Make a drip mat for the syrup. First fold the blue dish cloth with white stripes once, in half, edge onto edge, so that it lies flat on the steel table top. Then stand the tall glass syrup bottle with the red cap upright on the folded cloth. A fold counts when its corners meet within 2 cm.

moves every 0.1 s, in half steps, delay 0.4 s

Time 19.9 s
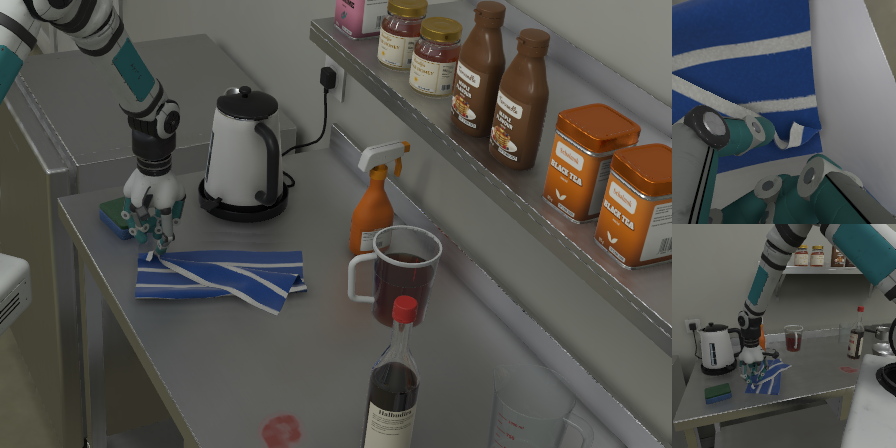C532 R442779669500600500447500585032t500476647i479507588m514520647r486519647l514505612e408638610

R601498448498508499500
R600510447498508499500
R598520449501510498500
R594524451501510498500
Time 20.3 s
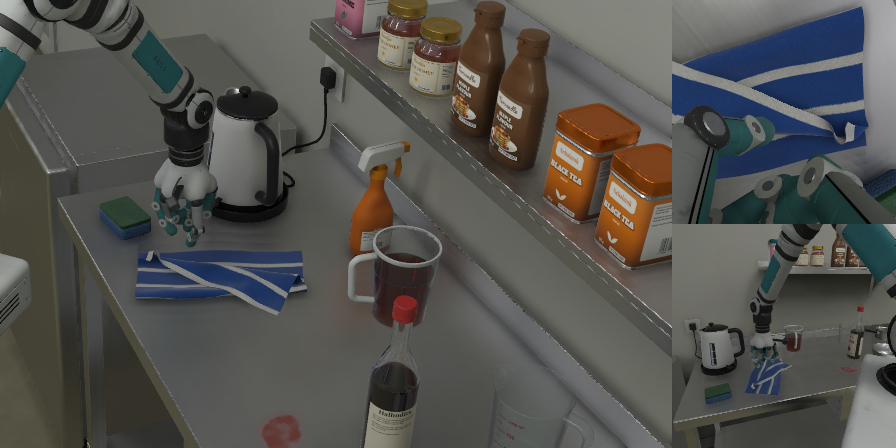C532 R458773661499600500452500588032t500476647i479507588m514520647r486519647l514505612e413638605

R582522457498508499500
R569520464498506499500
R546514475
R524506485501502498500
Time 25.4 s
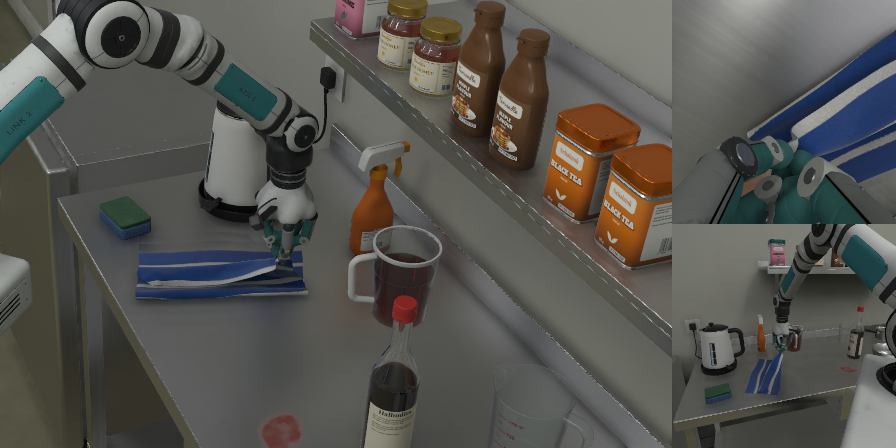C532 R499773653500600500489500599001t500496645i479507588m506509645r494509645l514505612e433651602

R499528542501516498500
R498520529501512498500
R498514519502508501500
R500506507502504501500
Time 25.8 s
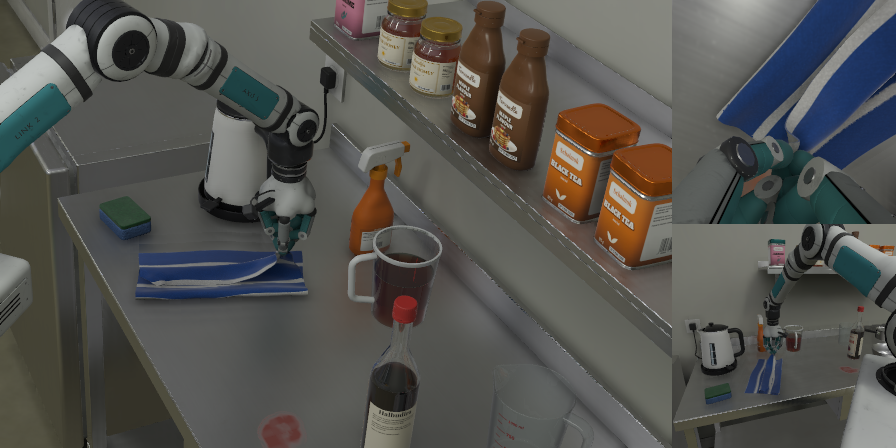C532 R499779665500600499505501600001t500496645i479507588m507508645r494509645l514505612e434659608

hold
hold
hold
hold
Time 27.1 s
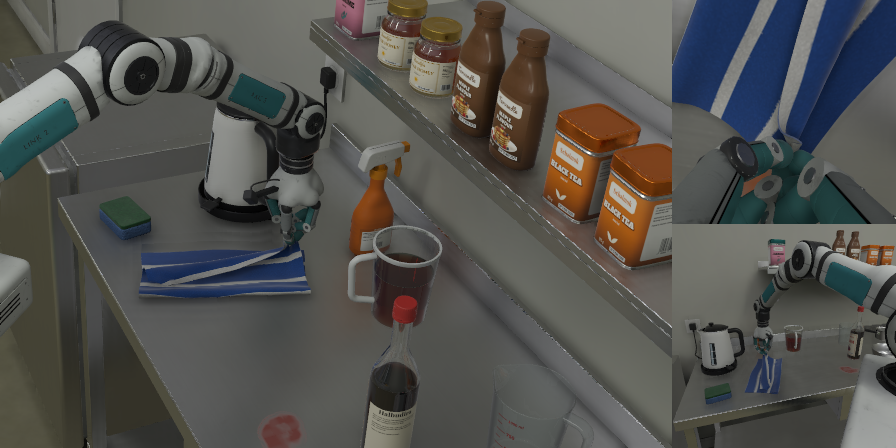C532 R503782679500600500527500596001t500496645i479507588m507508645r494509645l514505612e436671616

hold
hold
hold
hold
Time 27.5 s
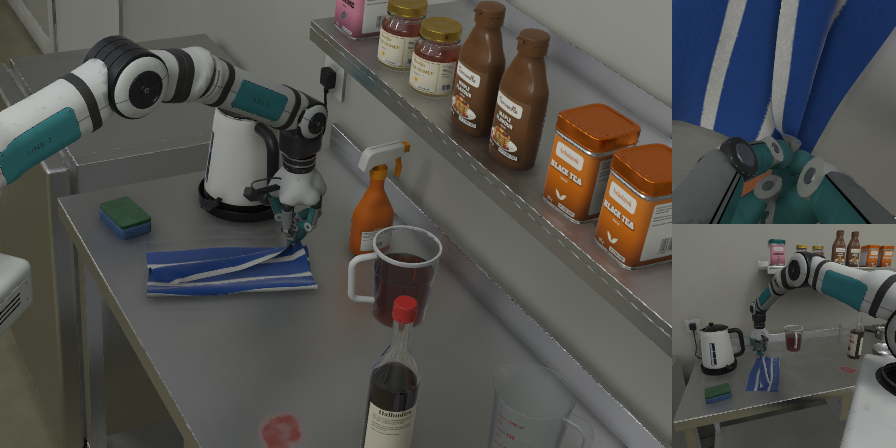C532 R503785683500600500534500594001t500496645i479507588m507508645r494509645l514505612e437678618

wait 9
R502506504
R504514511
R505520514
R506520515
R506516509
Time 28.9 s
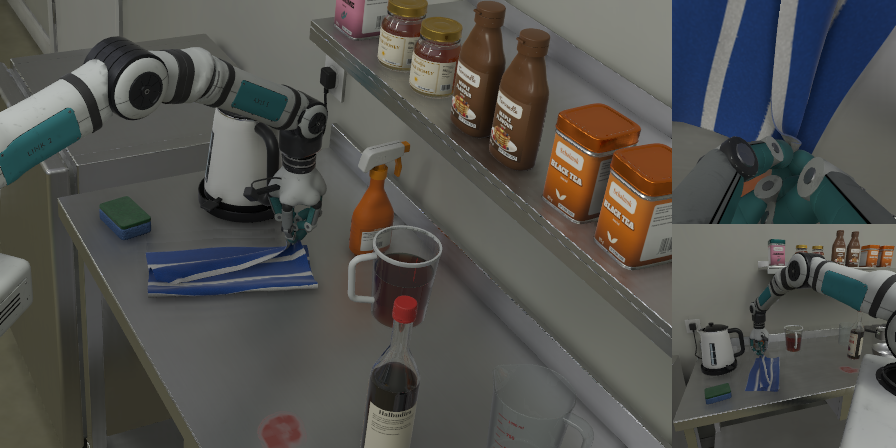C532 R503785684500600500534500594001t500496645i479507588m507508645r494509645l514505612e437679618

R502508504
R499502502
hold
hold
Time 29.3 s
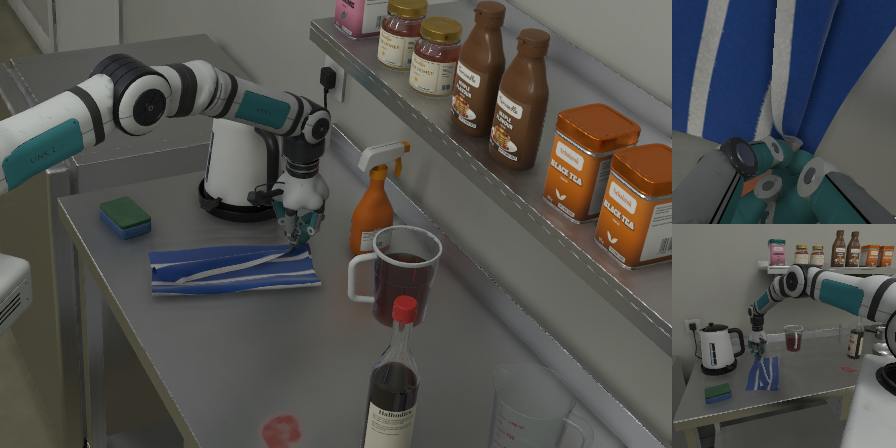C532 R505790687500600500534500594001t500496645i479507588m507508645r494509645l514505612e438688620

hold
Rt500497499m505507500r495507500
Rt500484503
Rm506508501r494508501
Rt500485502m507510503r493509503
Rt500489500m505507502
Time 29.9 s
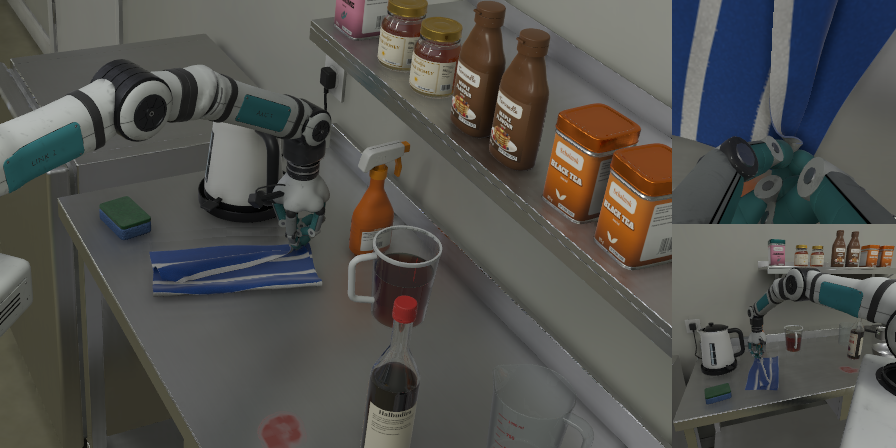C532 R505791688500600500534500594001t500496645i479507588m507508645r494509645l514505612e438688621

Rt500494499
Rt500499497
hold
Rt500501499
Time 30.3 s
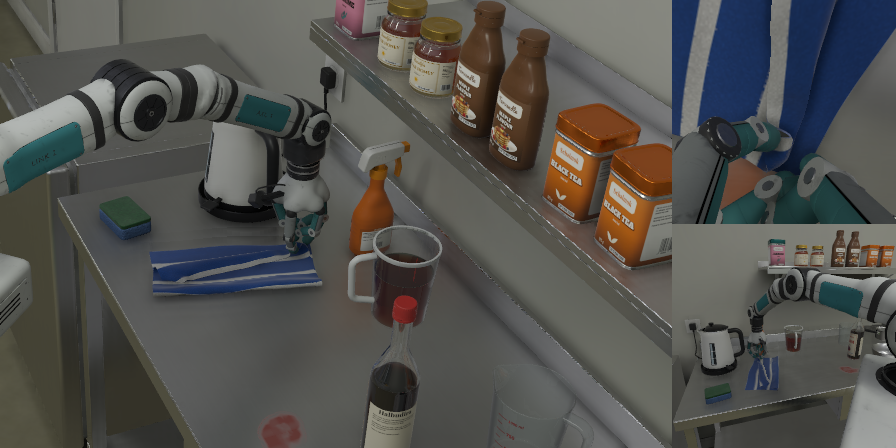C532 R505791688500600500534500594025t500480648i479507588m513517645r488517645l514505612e438688621

hold
Rt500498501
Rt500498502
R498494499
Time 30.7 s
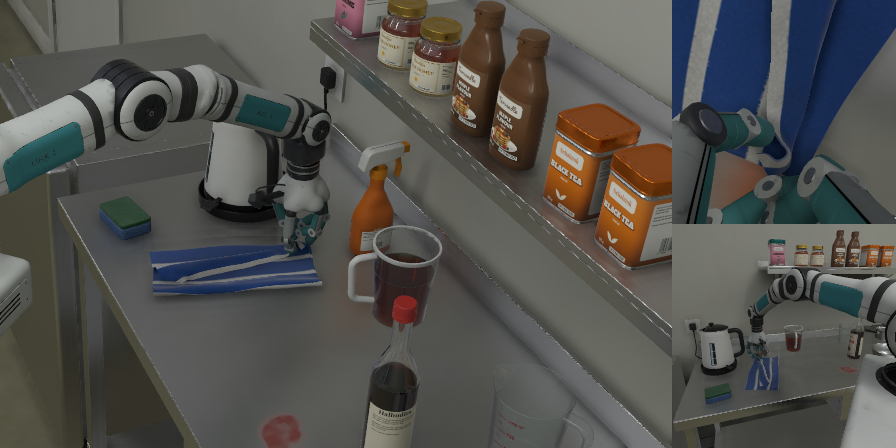C532 R505791688500600500534500594035t500476645i479507588m516521646r485521647l514505612e438688621

R498478499
R497458498
R483442490
R467438480
R472458484
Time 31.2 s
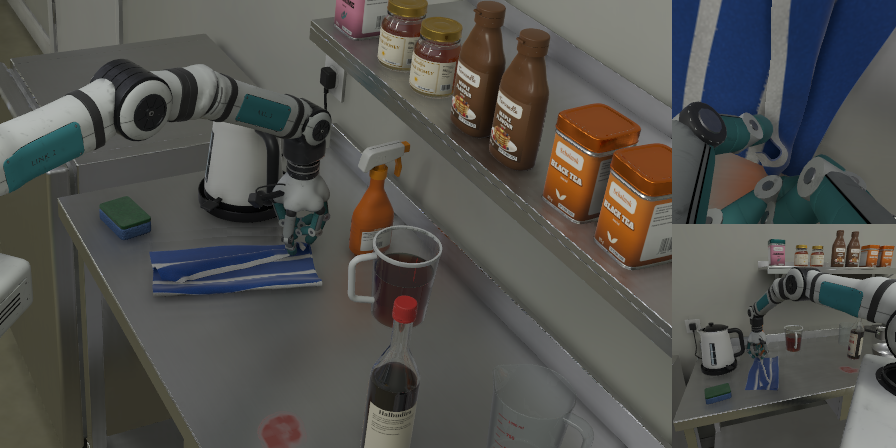C532 R505789688500600500534500594036t500474647i479507588m516521646r485521647l514505612e438687620

hold
hold
hold
hold
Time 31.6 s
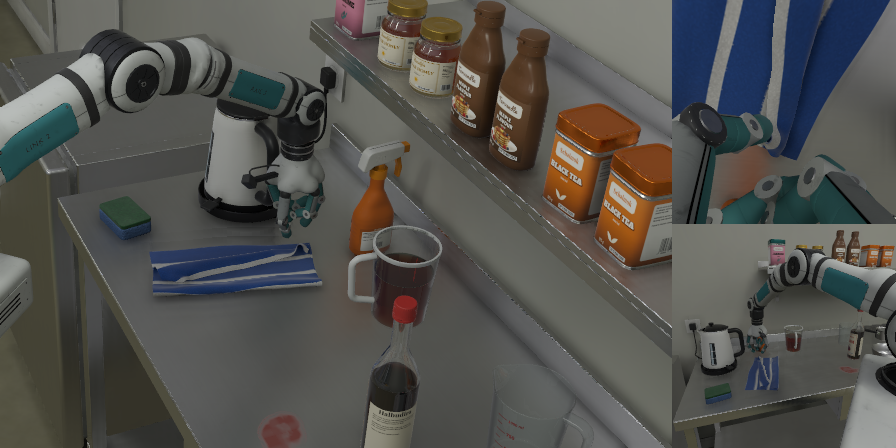C532 R501778685501600501534499594037t500474647i479507588m516521646r485521647l514505612e436676619

R480494487
R458492476500498500500
R450490473500496500500
R447492470
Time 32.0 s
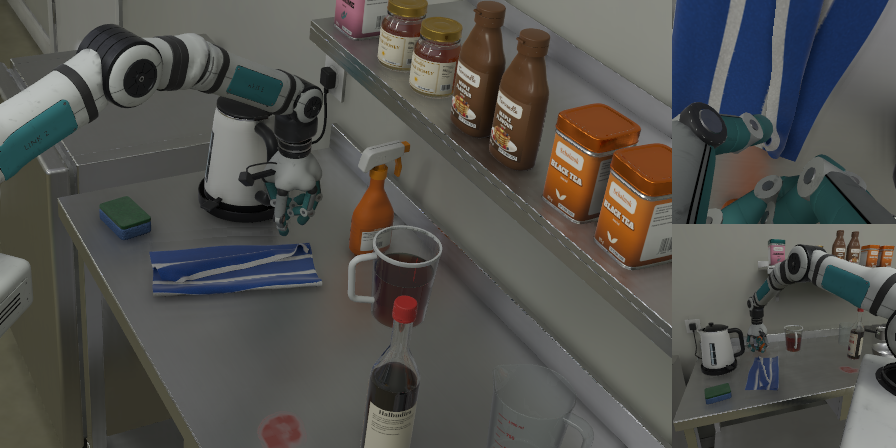C532 R501778685500600500534500594037t500474647i479507588m516521646r485521647l514505612e435674618

R432492461500498500500
R412494451500496500500
R402498447500496500500
R401504446499496502500
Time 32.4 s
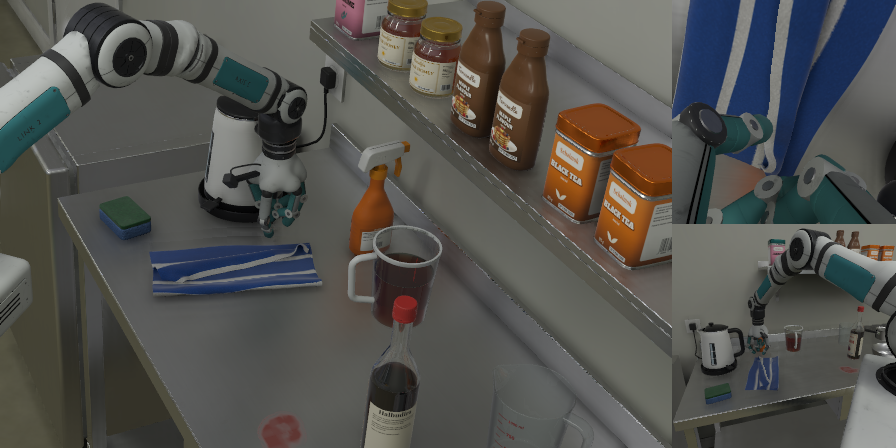C532 R491777680501600500532499595037t500474647i479507588m516521646r485521647l514505612e430662616

R404510445499496502500
R407514448499496502500
R418514453499496502500
R432512461
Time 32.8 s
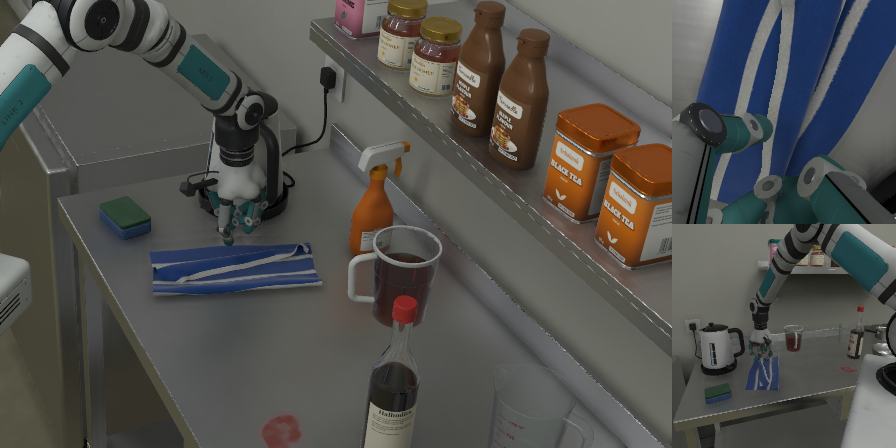C532 R474777671501600501530499595037t500474647i479507588m516521646r485521647l514505612e423650612

R455508474
R475502486
R490500493
hold
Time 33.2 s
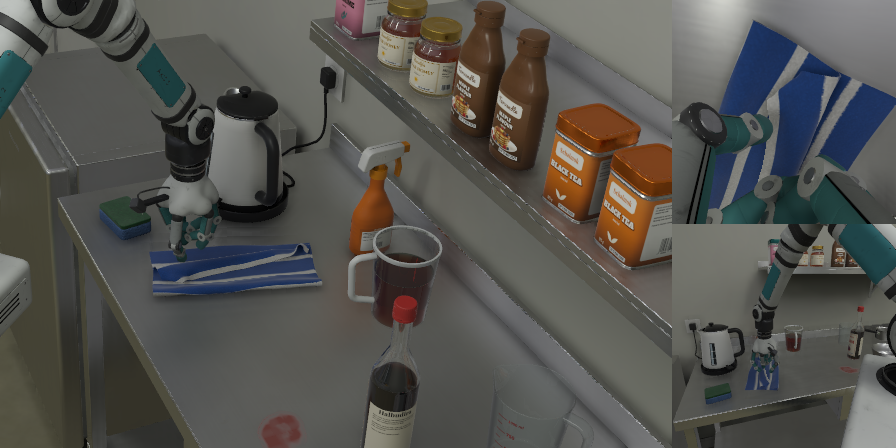C532 R455780660501600500527500596037t500474647i479507588m516521646r485521647l514505612e415641608

hold
hold
hold
hold
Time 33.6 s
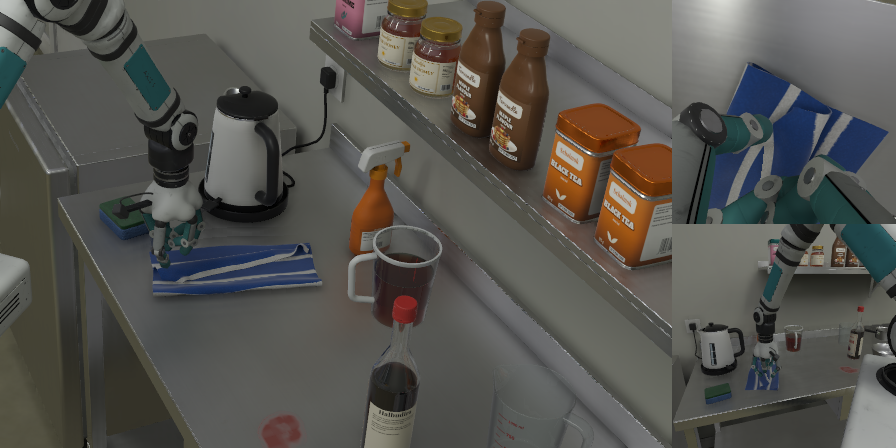C532 R450781658500600500527500596037t500474647i479507588m516521646r485521647l514505612e412638607

R501498498
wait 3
Rm506509500r494508500
Rm508512502r492511502
Rm509512502r492511502
Rm509513502r491512502
Rm509512500r492511500
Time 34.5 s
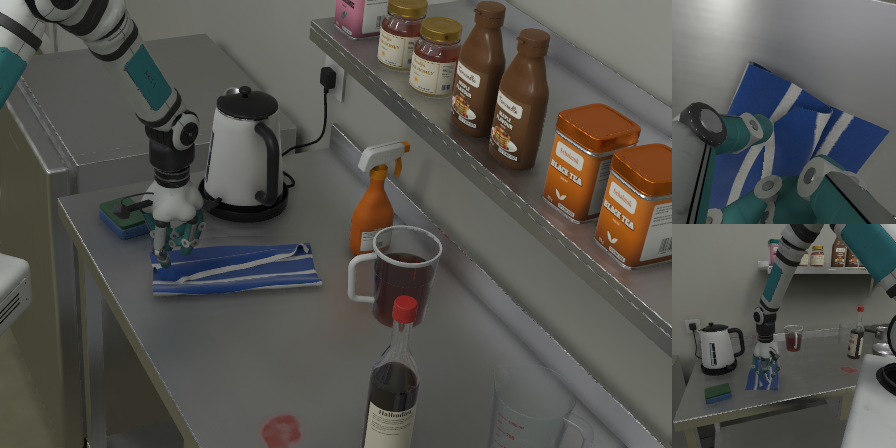C532 R450781658500600500527500596037t500474647i479507588m516521646r485522647l514505612e412638607

Rm508511500r492511500
Rm508511499r492511499
Rm508511498r492511498
Rr493509498
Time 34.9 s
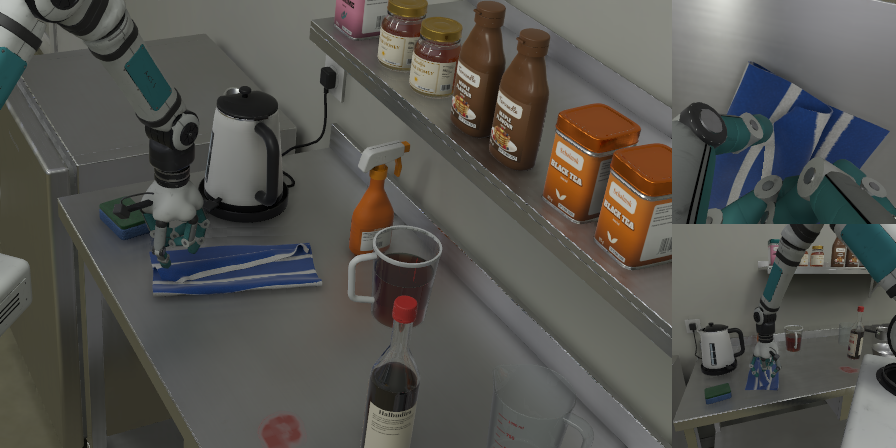C532 R450781658500600500527500596061t500474647i479507588m527537649r474536649l514505612e412638607

hold
hold
R504502498504492501500
R507506498508484499500t500500499
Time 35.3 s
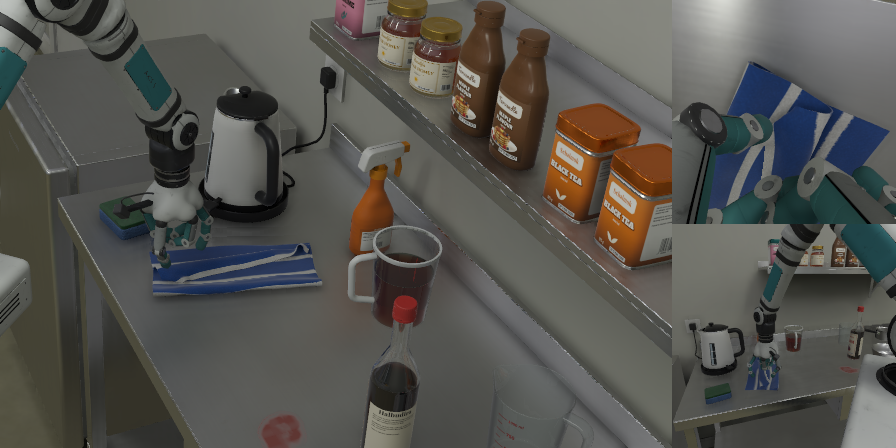C532 R450781658500600500527500596083t500474647i479507588m536550647r465549648l514505612e412638607

R511512498514476498500t500501499
R514516501518470499500t500501499
R516518499520466500500
R514518501523464500500
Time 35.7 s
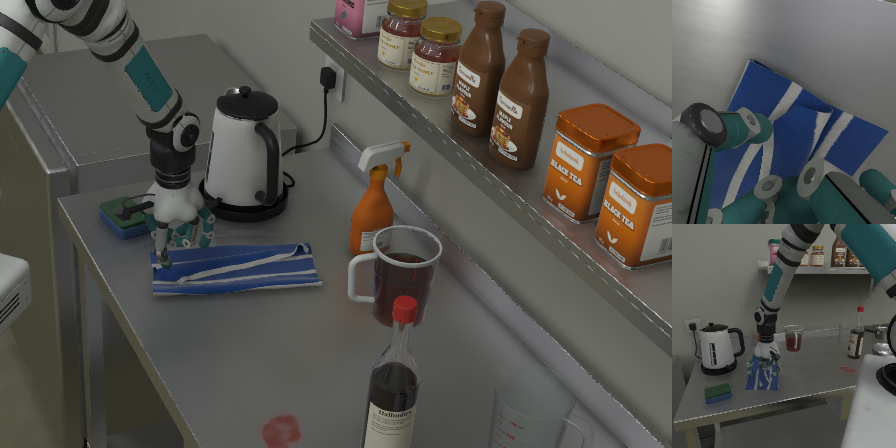C532 R451781658500600502523498597088t500474647i479507588m538553646r462552647l514505612e413638607

R514518501518470499500
R513516500514476498500
R506516502508484499500
R499520502
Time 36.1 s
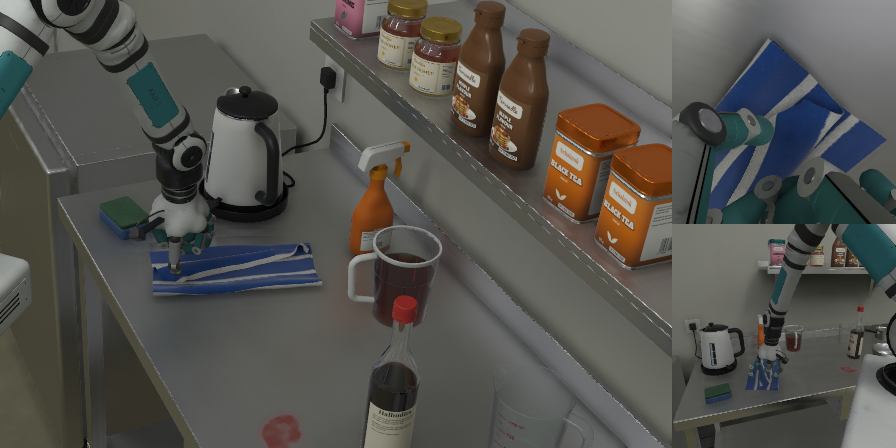C532 R454785659499599515501485599088t500475646i479507588m538553646r462552647l514505612e416639605

R497514508
R495506516
R493502522
R494500525
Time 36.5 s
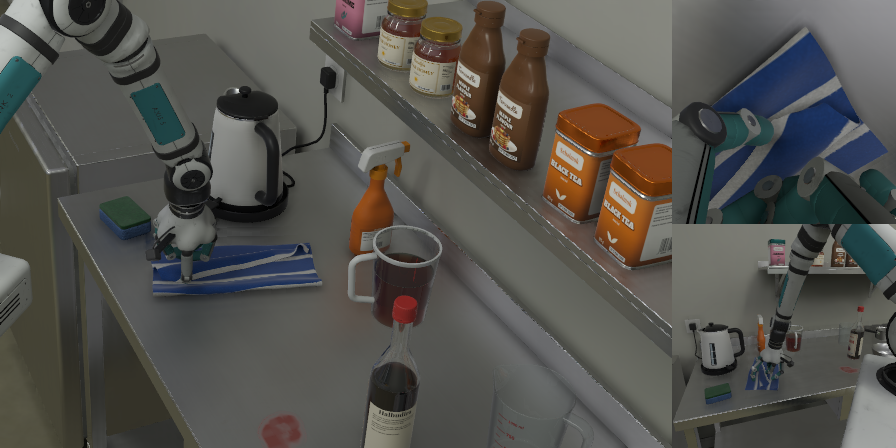C532 R456789660496597523486476596088t500475646i479507588m538553646r462552647l514505612e420642605

R494498525502500501500
R495498524
R494498521
R495498516
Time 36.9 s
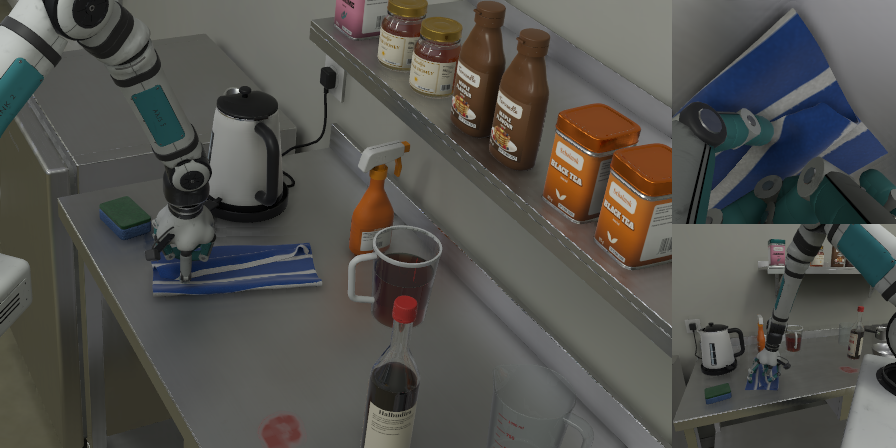C532 R455791664496597523485476596088t500475646i479507588m538553646r462552647l514505612e421644608

R497498510
R499498502
hold
hold
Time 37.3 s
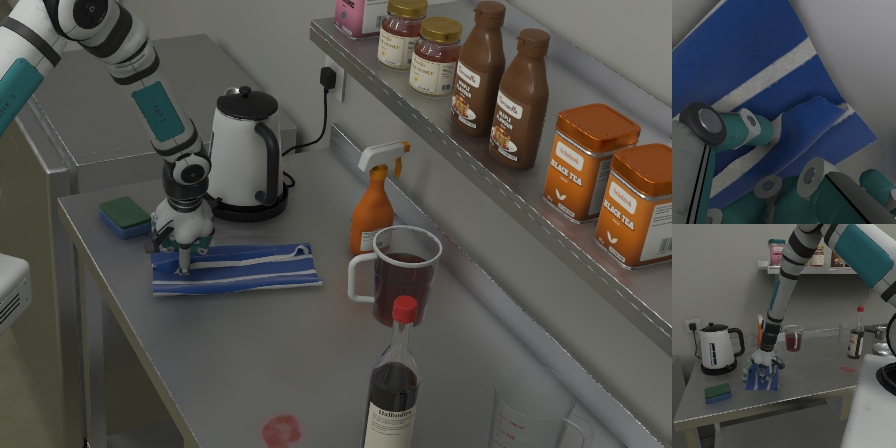C532 R454791669496597524486476596088t500475646i479507588m538553646r462552647l514505612e420646610

R498498509501500498500
R496498519
R494498525
R494496525
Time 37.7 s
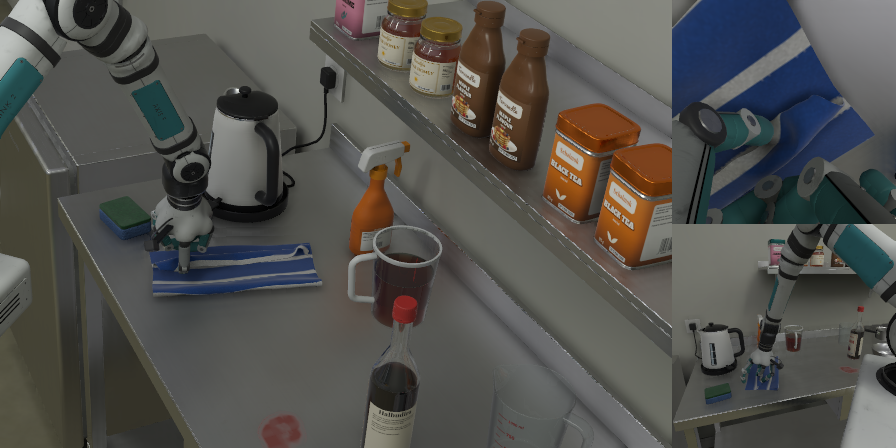C532 R453791670496597524486476596088t500475646i479507588m538553646r462552647l514505612e419646611

R494494525503502500500
R495494524503504500500
R496494519
R498496513
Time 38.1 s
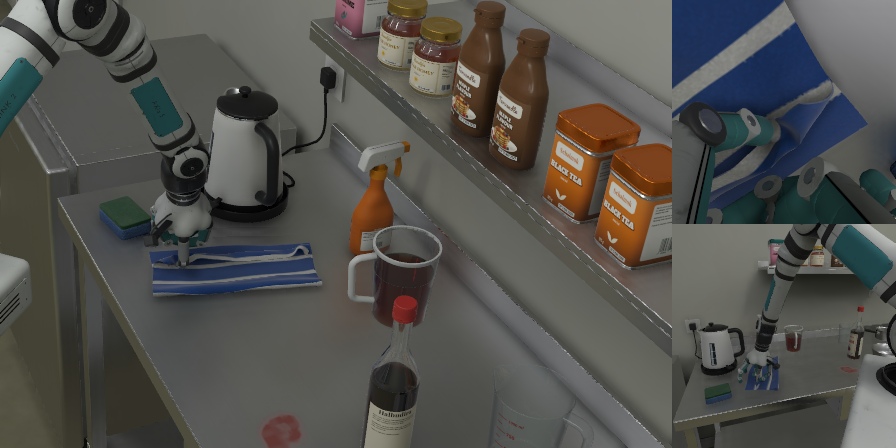C532 R453791674497597524485476596088t500475646i479507588m538553646r462552647l514505612e419647612

R498498506
hold
hold
hold
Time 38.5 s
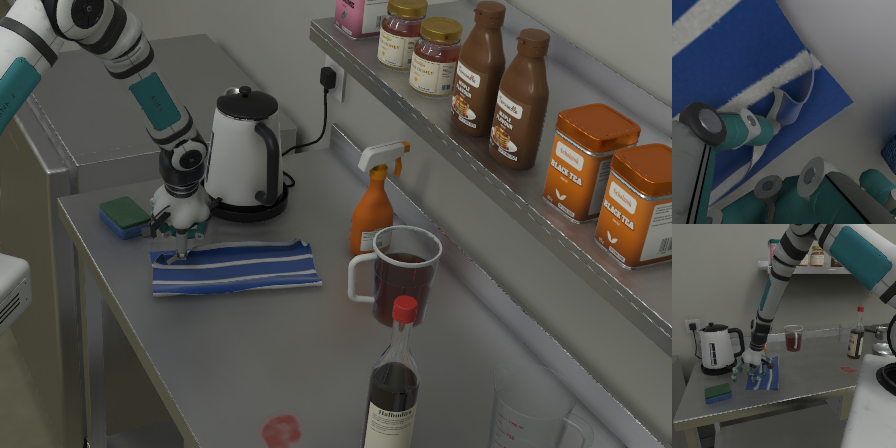C532 R452790679497597525487475596088t500475646i479507588m538553646r462552647l514505612e417648614

hold
R496494505504502501500
R493492512509504502500
R491490516509504502500
R489490514509504502500
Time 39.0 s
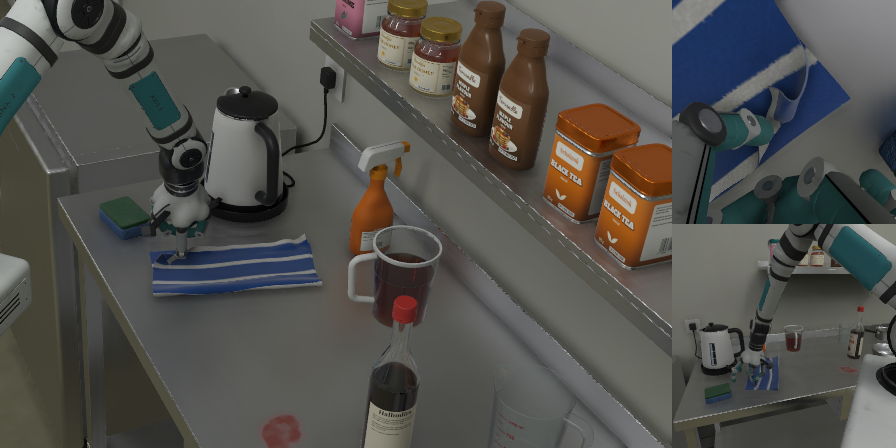C532 R452790680497597525487475596088t500475646i479507588m538553646r462552647l514505612e417648614

R488490513507504500500
R488490509506504502500
R491492508504502501500
R494494505503502500500
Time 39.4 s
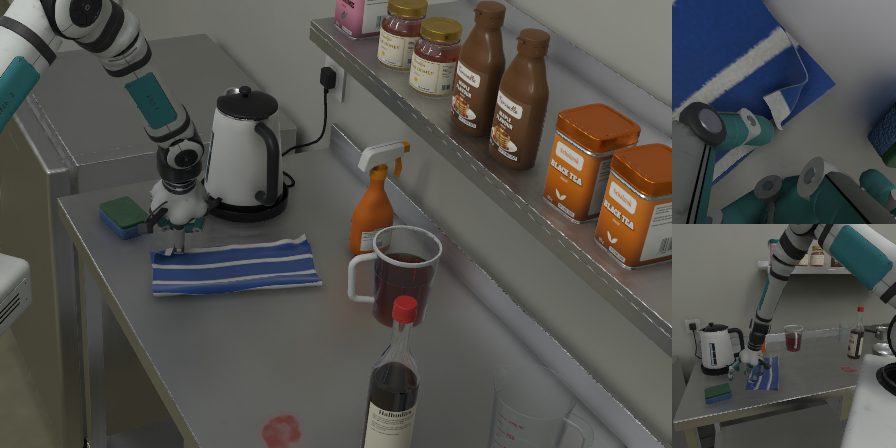C532 R450789683497595530490469595088t500475646i479507588m538553646r462552647l514505612e417647614

R496496502
hold
hold
R506494485502500501500
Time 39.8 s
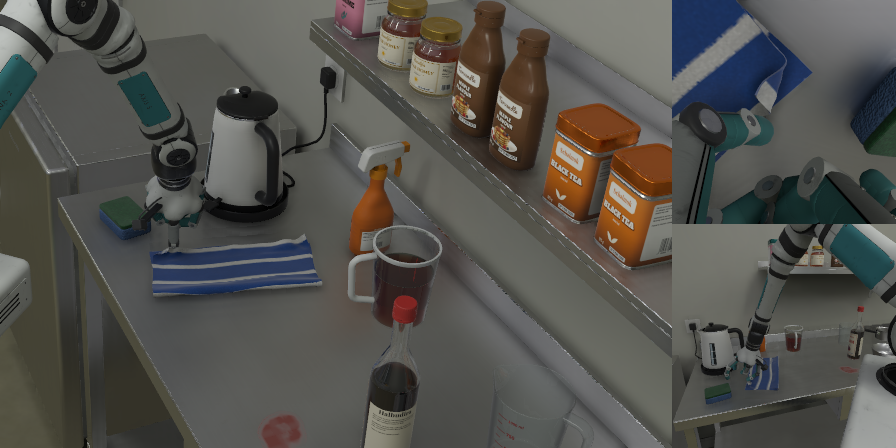C532 R448787686497594534492466594088t500475646i479507588m538553646r462552647l514505612e415646614

R512494471
R508500466
R501508468
R495514476
R491516486
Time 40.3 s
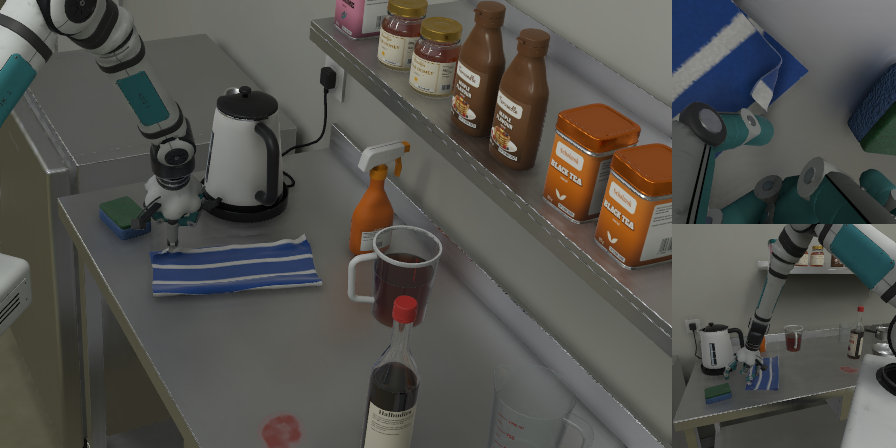C532 R448787685497594535493465593088t500475646i479507588m538553646r462552647l514505612e415646614

R487514498
R486506509
R485496514
R485490514503500500500
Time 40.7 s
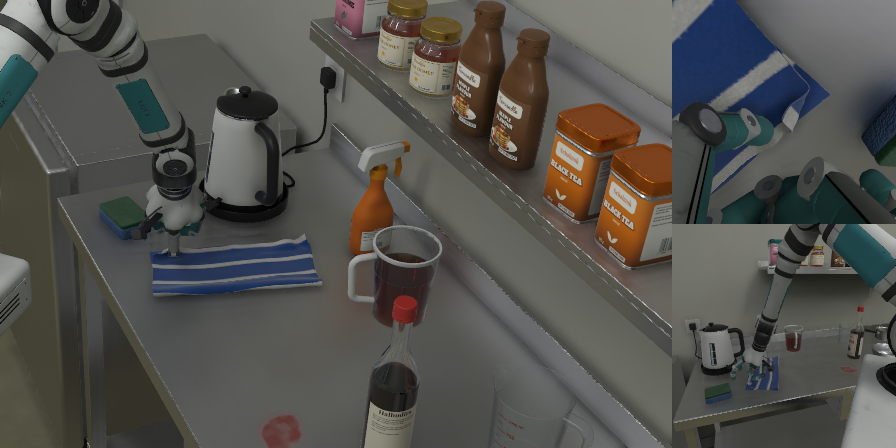C532 R449789679497594535493465593088t500475646i479507588m538553646r462552647l514505612e417645612

R484488515504500501500
R484490515506500502500
R484494515507500500500
R484496515507500500500
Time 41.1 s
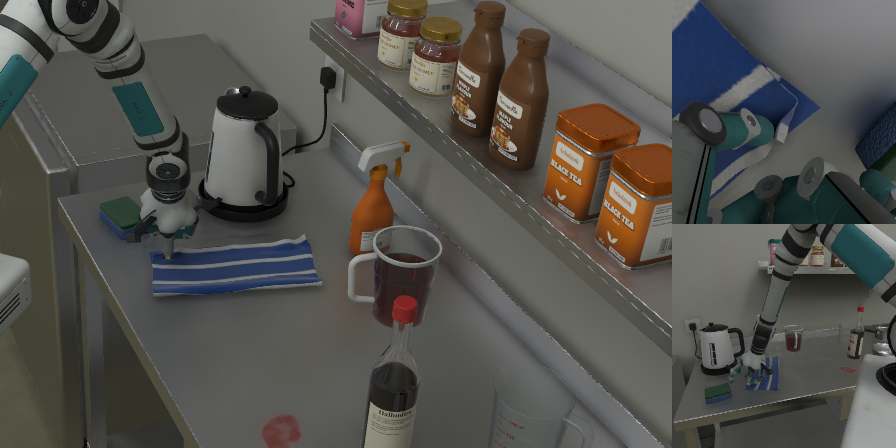C532 R446790680497594535493465593088t500475646i479507588m538553646r462552647l514505612e416646613

R485498514
R487502510503500500500
R492500507
hold
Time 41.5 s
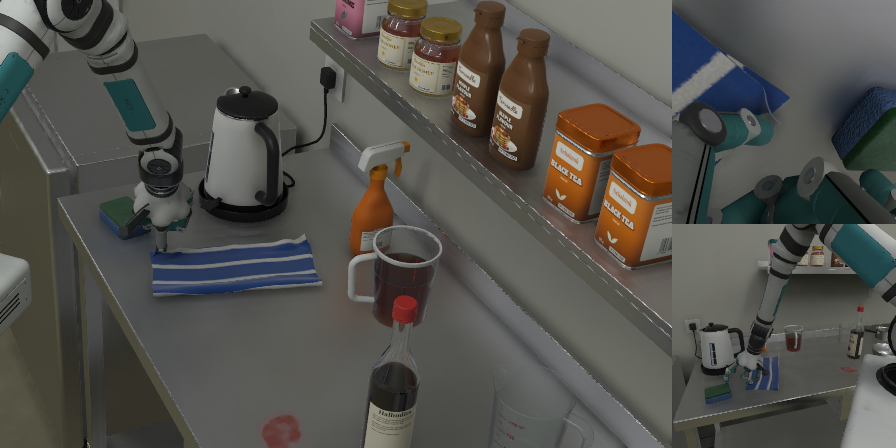C532 R442788684497592539493461592088t500475646i479507588m538553646r462552647l514505612e414645614

R501498498502500501500
hold
hold
R494490505496500499500
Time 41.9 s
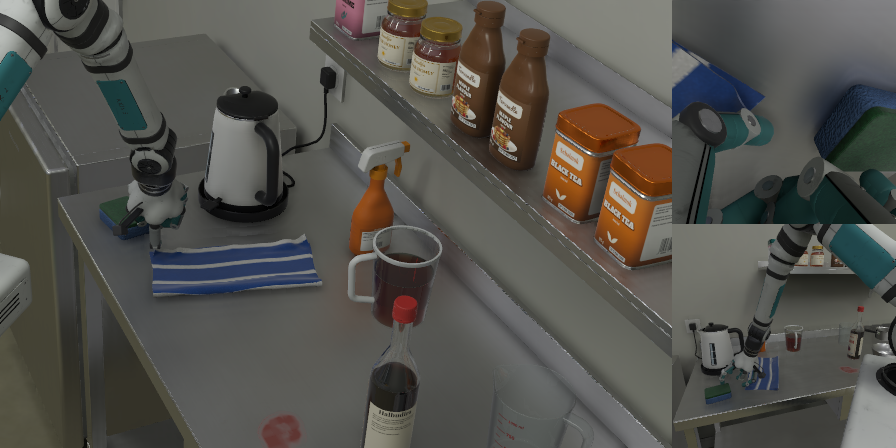C532 R440789687497591541493459591088t500475646i479507588m538553646r462552647l514505612e412645615

R492480511488500499500
R496474512484500498500
R504474508482500497500
R509472504481500498500
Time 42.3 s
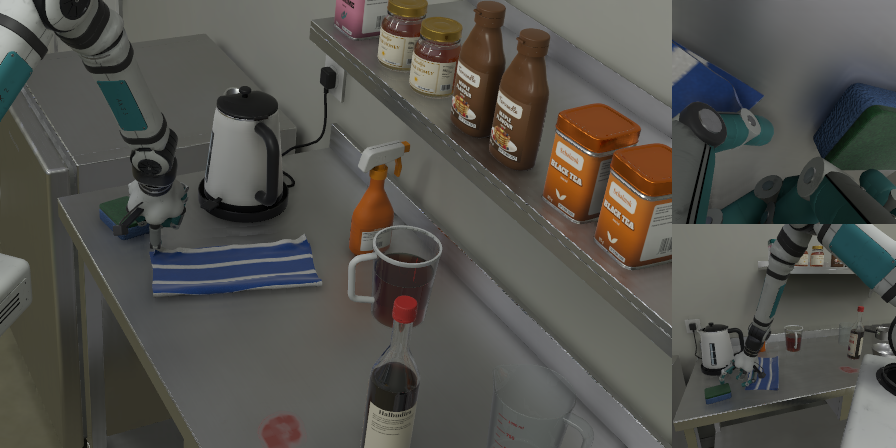C532 R440789687496591541493459591088t500475646i479507588m538553646r462552647l514505612e413645615

R512470504478500499500
R514468505477500498500
R511474506481500498500
R506484502488500499500
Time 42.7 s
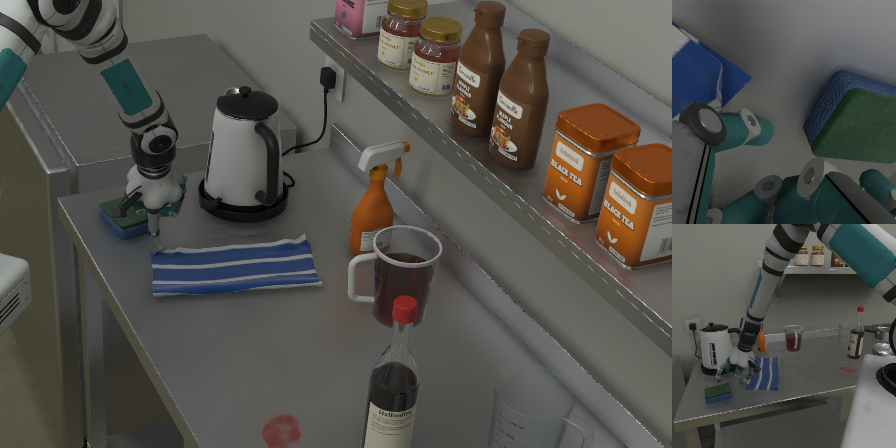C532 R439784689498595531493469595088t500475646i479507588m538553646r462552647l514505612e409644615

R503492500494500498500
hold
hold
hold
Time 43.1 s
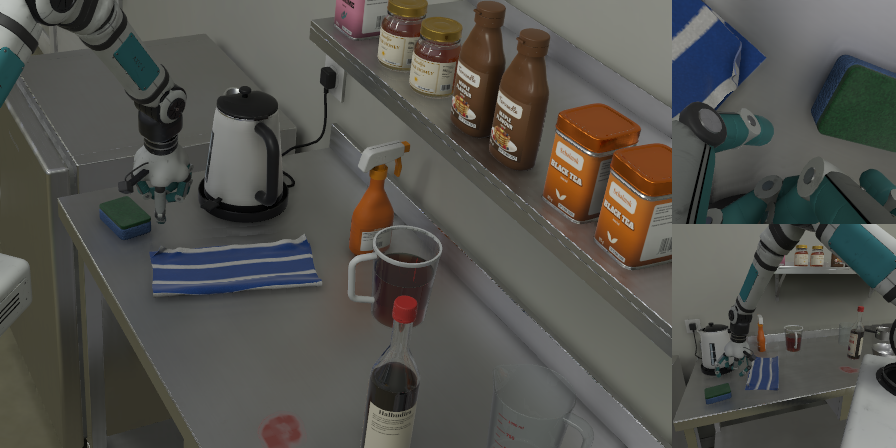C532 R442778690499599517492483598088t500475646i479507588m538553646r462553647l514505612e408644616

hold
Rt500514500m490486500r511486500
Rr510486501
Rm491487500r509487500
Rt500503500m492489500r508488500
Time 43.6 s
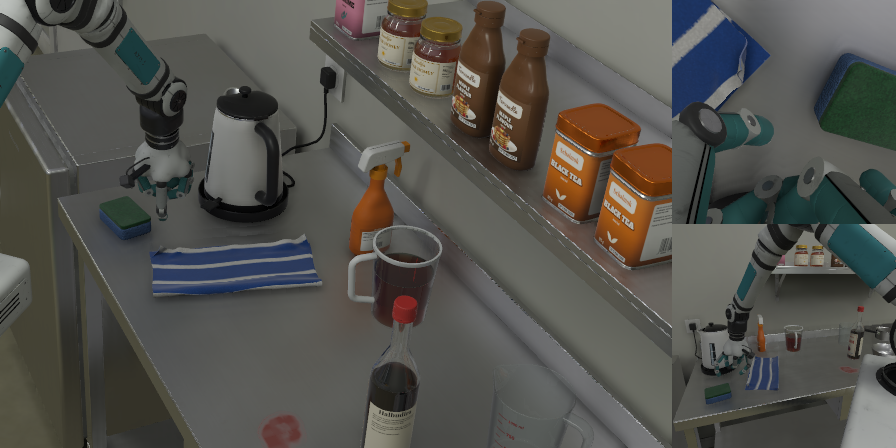C532 R442778690499599514492486599088t500475646i479507588m538553646r462553647l514505612e408645617

Rt500501500m492490500r508490499
Rm494492500
hold
hold
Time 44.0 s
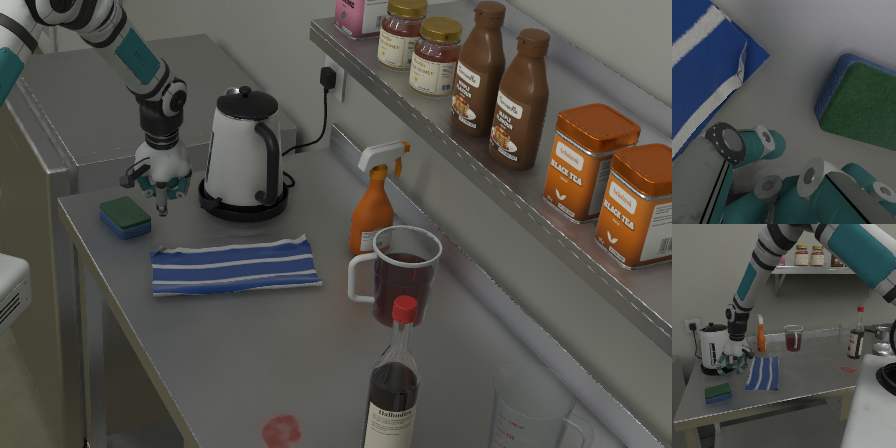C532 R442778690499599514492486599056t500488646i479507588m528539647r472539647l514505612e408645617

Rr500499500
hold
Rt500499500
hold
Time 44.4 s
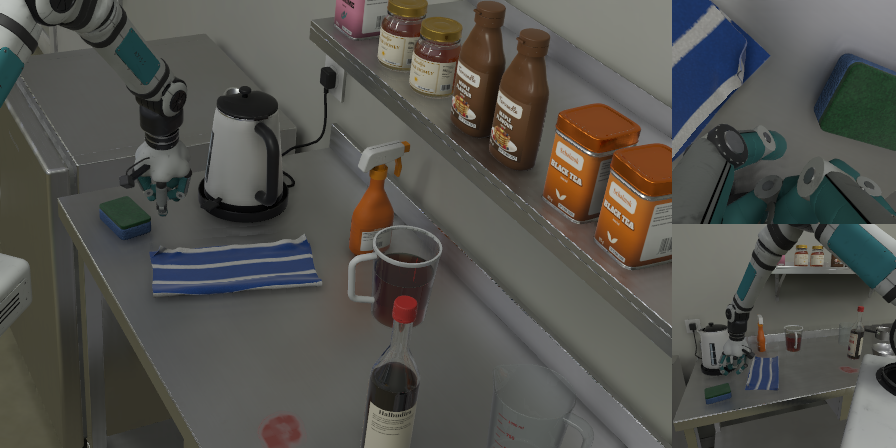C532 R442778690499599514492486599041t500489646i479507588m522530647r478530646l514505612e408645617

R502498494t500499501
R507502480497498500500
R514508465494496501500
R520512453493496500500
R525514444490494500500
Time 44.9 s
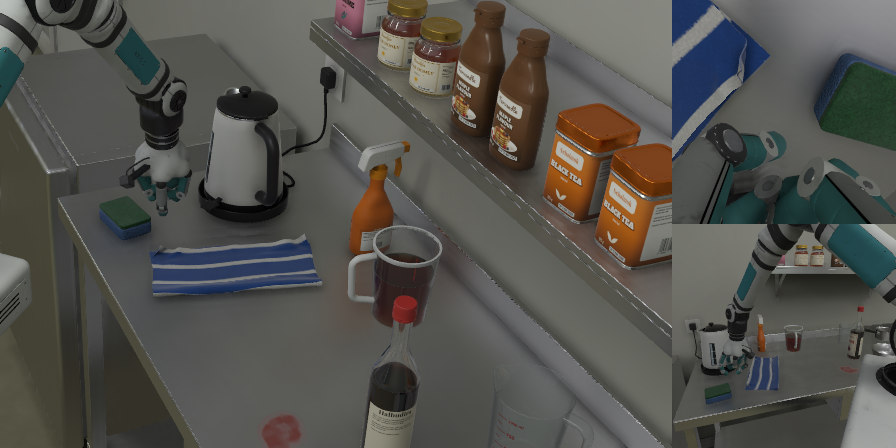C532 R442778690499599514492486599041t500488646i479507588m521530647r478530646l514505612e408645617

R526514439488494499500
R527516440488494499500
R521520448491494498500
R516526459491496498500
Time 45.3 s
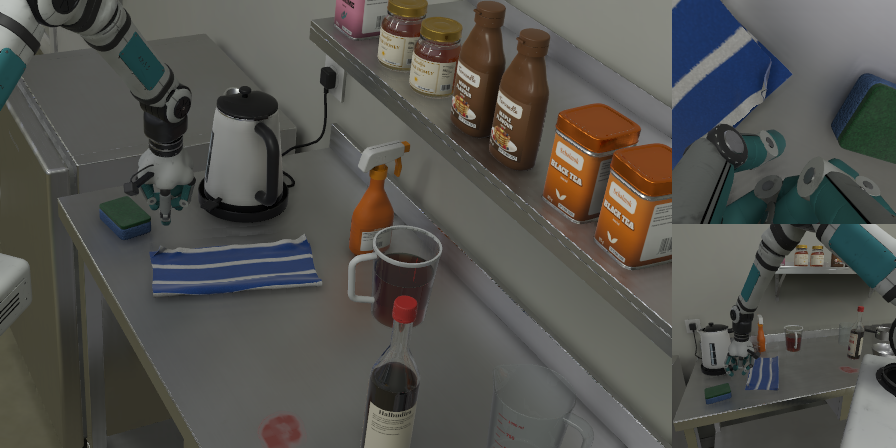C532 R445780682499600509490491599041t500488647i479507588m521530647r478530646l514505612e410644615

R507532478
R499534494
R488524509
R481512516
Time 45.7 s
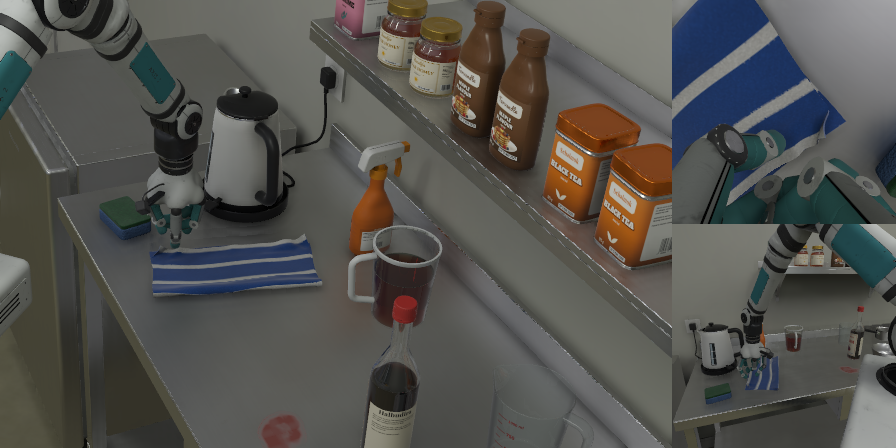C532 R450783672499600503485497599041t500488647i479507588m521530647r478530646l514505612e413644614

R479508514
R483508512
R490510507
R493512502
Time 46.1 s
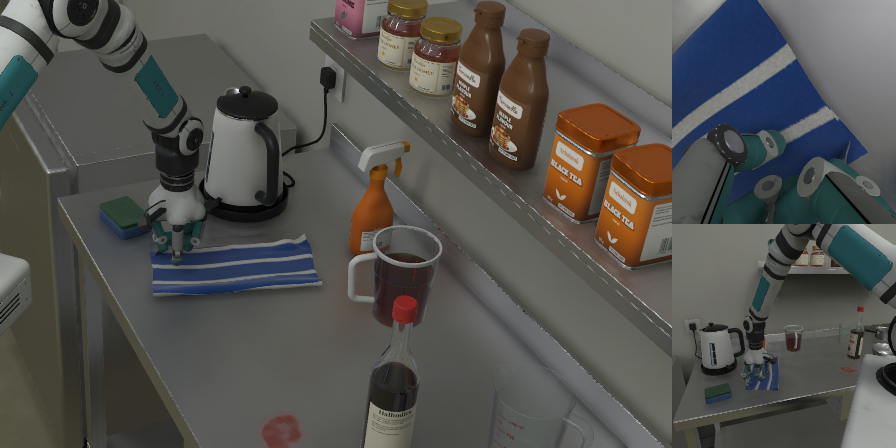C532 R450790670499600500485500599041t500488647i479507588m521530647r478530646l514505612e415648616

R497508500
hold
hold
R500490497
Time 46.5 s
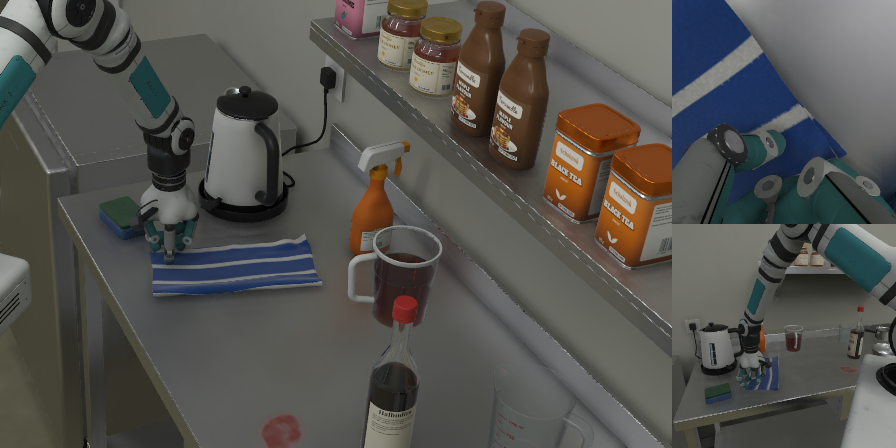C532 R447792673500600500485500599041t500488647i479507588m521530647r478530646l514505612e414650619

R501474498
R514462501500502500500
R530460503500506500500
R548468506500512500500
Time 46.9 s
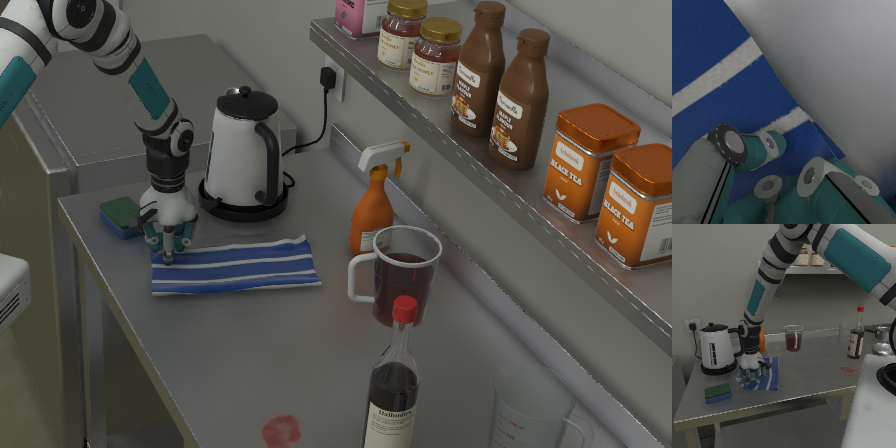C532 R446793673500600500485500599040t500488647i479507588m521529646r478529646l514505612e414650619

R536484505
hold
Rl506502486
R500498497
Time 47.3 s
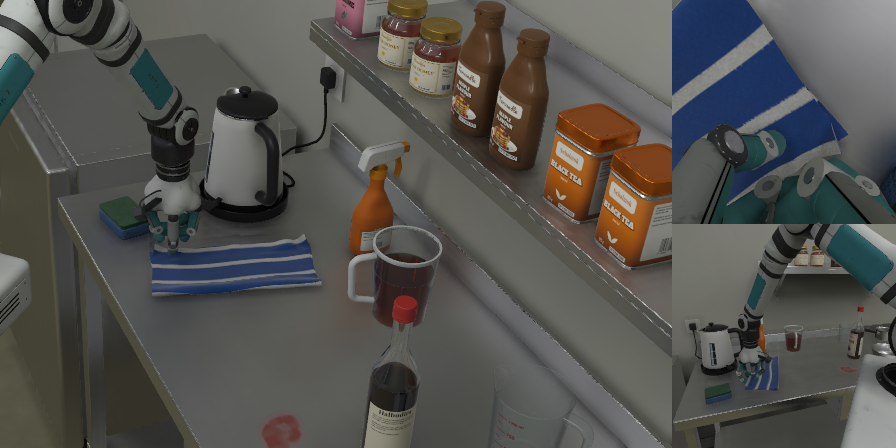C532 R449786674500600500487500599040t500488647i479507588m521529647r478529646l514505612e413647616

R523488502500506500500
R556478509500516500500
R558478509500516500500
R535488504
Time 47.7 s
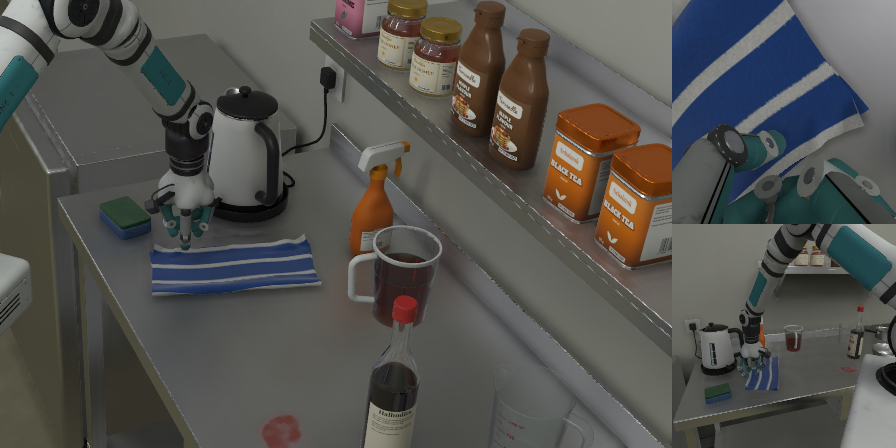C532 R454785675500600500490500600040t500488647i479507588m521529647r478529646l514505612e415648616

R512494501501502498500
hold
hold
hold
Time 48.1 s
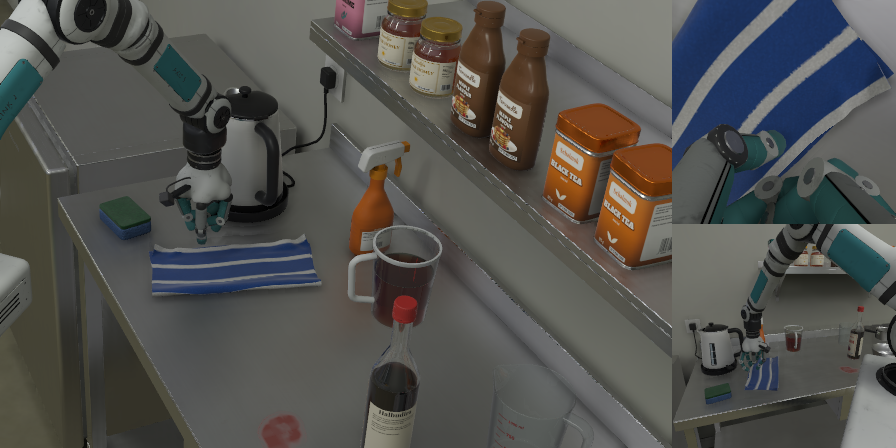C532 R463782676499600500499500600040t500488647i479507588m521529647r478529646l514505612e418650615

Rm498497500
Rm494492500
hold
R500498497
